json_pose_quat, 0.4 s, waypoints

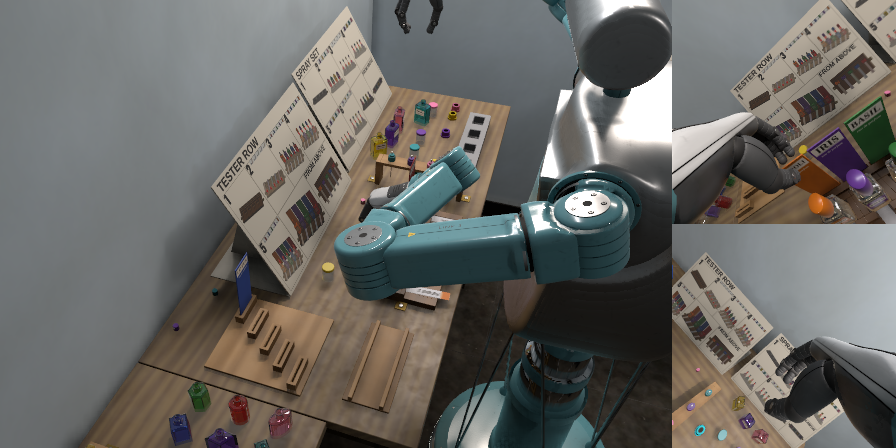R 466 -401 398, 0 0 -100, 98 18 0, 36, tips 14 22 125, 24 73 126, 6 72 126. L 399 30 166, 10 0 -100, -99 -12 -10, 18, tips 15 -30 124, 24 -63 125, 6 -62 125. Base. Camera 148 934 1030, 27 -69 -67, -93 -36 0
{"right": {"position": [0.466, -0.401, 0.398], "rotation": [0.000, -0.641, -0.768, -0.001], "gripper": 0.036, "thumb": [0.014, 0.022, 0.125], "index": [0.024, 0.073, 0.126], "middle": [0.006, 0.072, 0.126]}, "left": {"position": [0.399, 0.030, 0.166], "rotation": [0.032, -0.746, 0.664, -0.038], "gripper": 0.018, "thumb": [0.015, -0.030, 0.124], "index": [0.024, -0.063, 0.125], "middle": [0.006, -0.062, 0.125]}, "base": [0.000, 0.000, 0.000]}

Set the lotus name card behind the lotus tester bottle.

{"right": {"position": [0.465, -0.401, 0.398], "thumb": [0.015, 0.022, 0.125], "index": [0.024, 0.072, 0.126]}, "left": {"position": [0.433, 0.055, 0.217], "rotation": [0.019, -0.739, 0.671, -0.052], "index": [0.024, -0.063, 0.126]}}
